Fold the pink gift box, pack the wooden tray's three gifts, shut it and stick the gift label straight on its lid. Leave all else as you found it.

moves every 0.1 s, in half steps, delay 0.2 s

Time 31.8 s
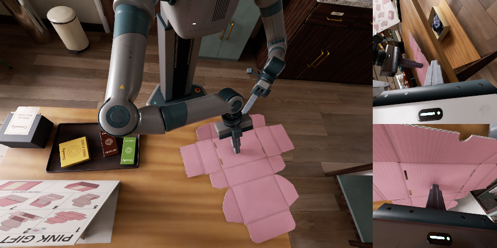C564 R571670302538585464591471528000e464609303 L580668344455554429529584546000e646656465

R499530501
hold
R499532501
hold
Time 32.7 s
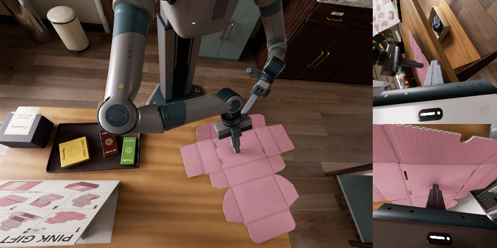C564 R571670302539584463591470528000e463610304 L580668343455554429529584546000e646656465

L504472479
L506470477
L506470475
L507470473500500500500
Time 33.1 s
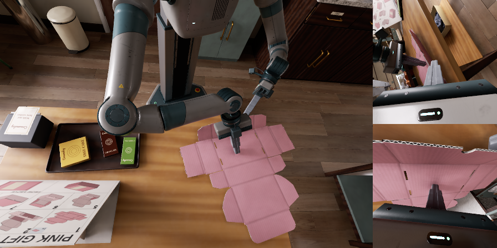C564 R571670302539584463591470528000e463610304 L581664339455554429529584546000e646656459

R499532501 L507472470
L508476469
L508480466
L510486465
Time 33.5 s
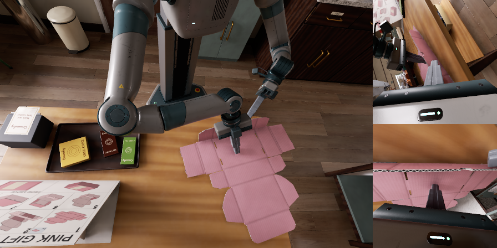C564 R571670302539584463591470528000e463610304 L582660335455555429529584547000e647655453

L510488465
L510492467
L511498469
L510504470
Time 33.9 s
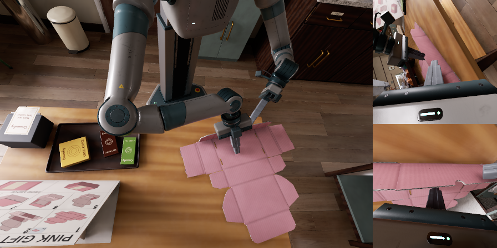C564 R571670302539584463591470528000e463610304 L583658329455555430529584546000e648654447

L508504475
L508504480
hold
L504504493
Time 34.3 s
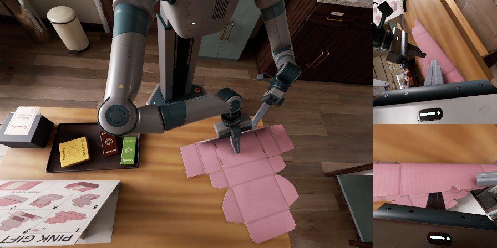C564 R571670302539584463591470528000e463610304 L584658325455554429529584546000e648654444

hold
hold
hold
hold
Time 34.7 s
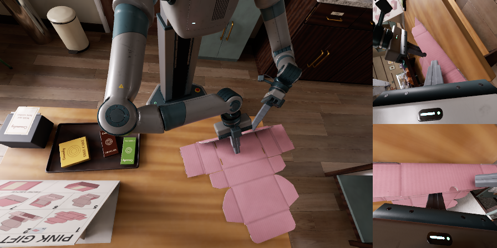C564 R571670302539584463591470528000e463610304 L585658324455554429529584546000e648654443

hold
L501500518
L501500538e513492535
L507502552
L514506554
L528512551
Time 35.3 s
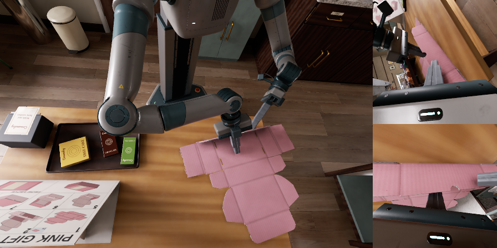C564 R571670302539584463591470528000e463610304 L585658326455554429529584546000e648653445

L537516545
L544516538501504501500
L547514533500506500500
L548514528501510499500
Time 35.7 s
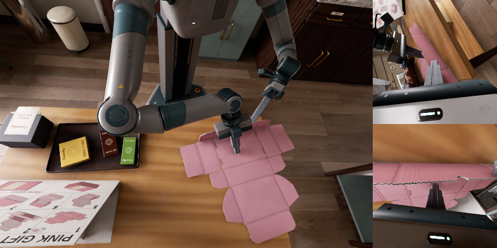C564 R571670302539584463591470528000e463610304 L588659335455554429529584546000e652650455

L549512524501512499500
L554510520501512499500
L557508514500512500500
L541504510500508500500
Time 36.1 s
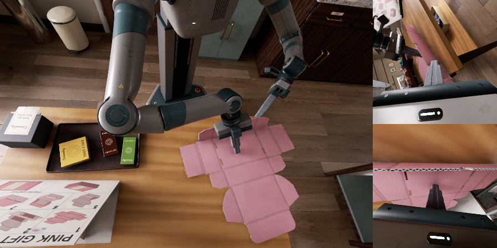C564 R571670302539584463591470528000e463610304 L596661340452554432531584545000e659643463

hold
L506500500
L501500499
hold
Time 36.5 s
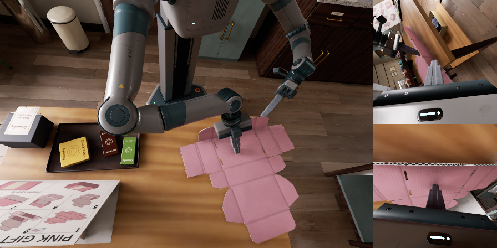C564 R571670302539584463591470528000e463610304 L604662342448555434534584543000e664636467

hold
hold
hold
L500502497
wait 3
L534484503501508501500
L566468504501514504500
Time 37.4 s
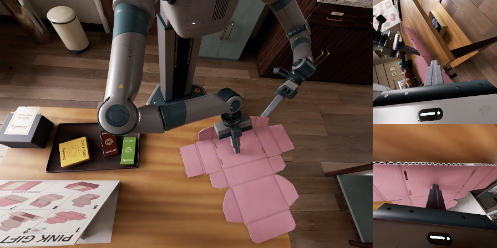C564 R571670302539584463591470528000e463610304 L604662342448555434534584543000e664636467

L585460500503516506500
L579466492501516507500
L564476467501512507500
L551486443503508506500
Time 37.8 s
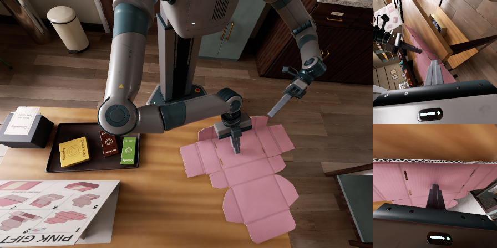C564 R571670302539584463591470528000e463610304 L612659343443554438535584542000e668630467

L537492415503506506500
L528496395
L521498380503504503500
L521498374503504503500
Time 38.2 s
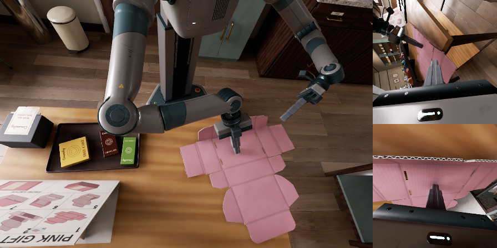C564 R571670302539584463591470528000e463610304 L622655335438553442534585541000e669630458

L520500378504504504500
L524504385504502504500
L525516393503500506500
L531528395504500507500
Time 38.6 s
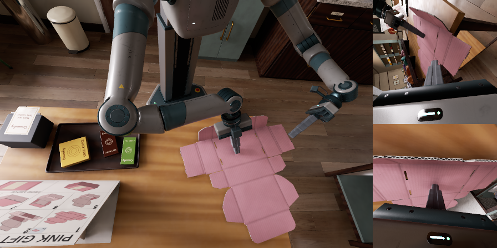C564 R571670302539584463591470528000e463610304 L626655314434552445533585541000e665633435

L527542400504500507500
L524552405504500507500
L510562417504498504500
L499570428503498503500
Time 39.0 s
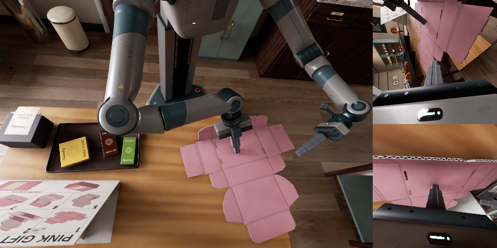C564 R571670302539584463591470528000e463610304 L631659297431550447529586542000e658632414

L480580441503498500500
L466588449
L449584452
L438572449
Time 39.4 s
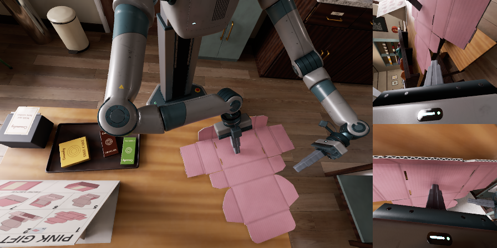C564 R571670302539584463591470528000e463610304 L631670283429548448527586543000e649629397

L426552443
L424532443
L443516460
L470508479
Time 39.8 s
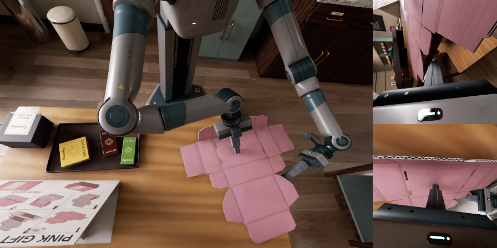C564 R571670302539584463591470528000e463610304 L621682275429548448527586544000e638630386

L492504494
hold
hold
hold
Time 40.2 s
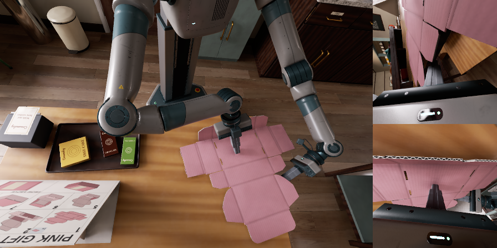C564 R571670302539584463591470528000e463610304 L614684270430549448527586544000e632629381

hold
hold
L501500501
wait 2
L500484497499500501500
L500466492494502503500
L501452490492502503500
L501446490490504504500
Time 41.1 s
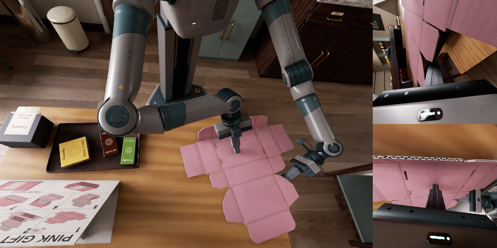C564 R571670302539584463591470528000e463610304 L614684269430549448527586544000e632629381

L500442494486506506500
L494438497483508508500
L483434500480516508500
L472434506479524507500
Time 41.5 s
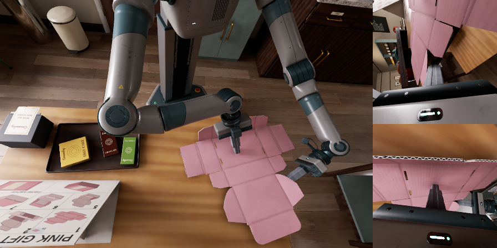C564 R571670302539584463591470528000e463610304 L615675268428544447526589539000e634628382

L460430514480532506500
L455428525483536506500
L448428538486538506500e496462473
L449432551487540504500
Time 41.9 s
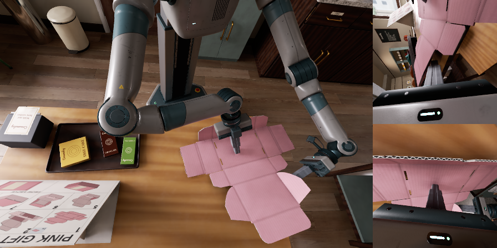C564 R571670302539584463591470528000e463610304 L612665269420535451526593525000e634625379

L453440564492538503500
L462450572496534501500
L469464574500528500500
L476472566500522500500
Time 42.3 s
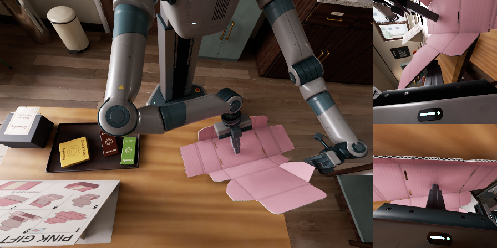C564 R571670302539584463591470528000e463610304 L604653276410530467528595511000e634621377

L484484547
L492492525501508501500
hold
hold
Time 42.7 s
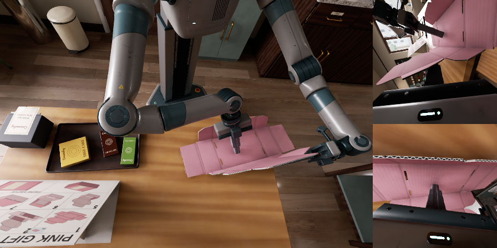C564 R571670302539584463591470528000e463610304 L599648287407530479529595507000e638625382

hold
L510514484500492500500
L517530466500480500500
L523548452500472497500
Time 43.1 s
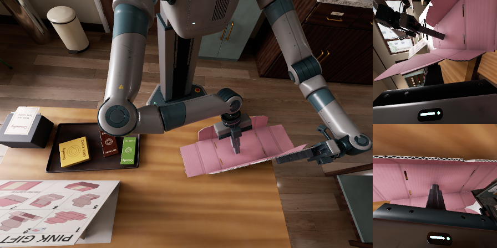C564 R571670302539584463591470528000e463610304 L599647288406530481529595507000e638625382

L520560446500468497500
L517562449500466497500
R496526501 L513562459500468497500e496536524
R483496500504502504500 L508550472501474499500
